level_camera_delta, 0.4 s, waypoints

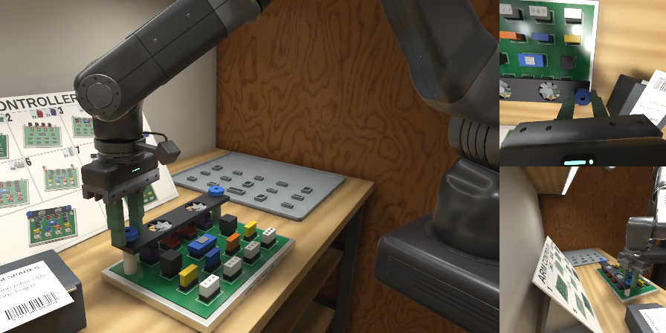R -179 283 501, 0 100 0, -40 0 -92, 29. Base. Camera 375, 1 32 95, 100 -4 0

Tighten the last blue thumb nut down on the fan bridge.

R500500500500577500471 B500500500
